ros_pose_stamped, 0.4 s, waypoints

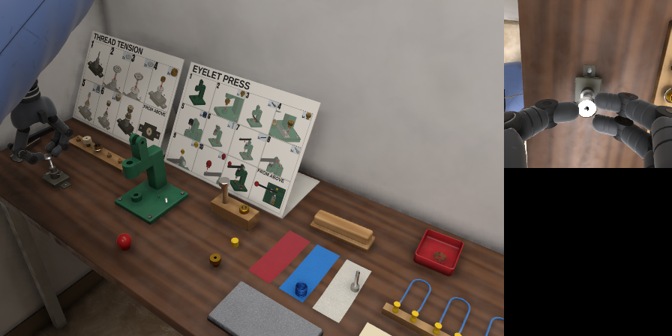R 536 309 84, 2 2 -100, 100 5 2, 16, tips 0 -22 158, 15 17 160, -15 17 160. Base. Camera 103 -750 763, 63 51 -58, 63 -78 0
pose: {position: {x: 0.5362, y: 0.3090, z: 0.0838}, orientation: {x: -0.689, y: -0.725, z: -0.014, w: 0.002}}
gripper: {position: 0.0160}
thumb: {thumb_x: 0.0000, thumb_y: -0.0219, thumb_z: 0.1584}
index: {index_x: 0.0152, index_y: 0.0167, index_z: 0.1602}
middle: {middle_x: -0.0152, middle_y: 0.0166, middle_z: 0.1602}
base: {forward: 0.0000, left: 0.0000, turn_left: 0.000}

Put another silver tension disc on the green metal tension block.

pose: {position: {x: 0.5393, y: 0.3059, z: 0.0793}, orientation: {x: -0.689, y: -0.725, z: -0.014, w: 0.002}}
gripper: {position: 0.0012}
thumb: {thumb_x: 0.0000, thumb_y: -0.0187, thumb_z: 0.1568}
index: {index_x: 0.0152, index_y: 0.0142, index_z: 0.1586}
middle: {middle_x: -0.0152, middle_y: 0.0141, middle_z: 0.1586}
base: {forward: 0.0000, left: 0.0001, turn_left: 0.000}
